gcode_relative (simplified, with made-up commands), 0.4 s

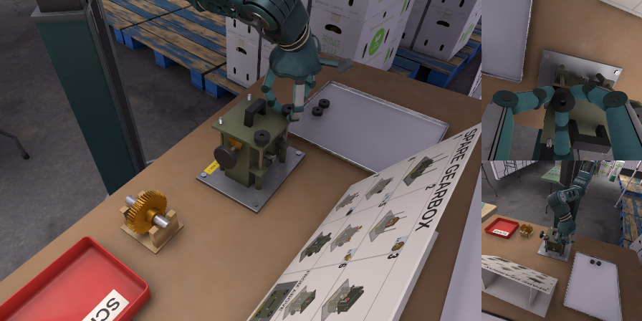R 332 -358 160, 0 0 -100, -89 -45 0, 23, tips 0 -19 150, 18 11 151, -16 9 149. Base. Camera 120 -893 571, 14 69 -70, 98 -19 1

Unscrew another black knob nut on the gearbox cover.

G91 G1 X-0.2 Y0.5 Z0.2 A0.2 B-0.1 C1.0 S16.1
M100 (thumb) 0.0 -13.2 11.0
M100 (index) 14.1 8.0 19.3
M100 (middle) -12.8 7.4 16.8
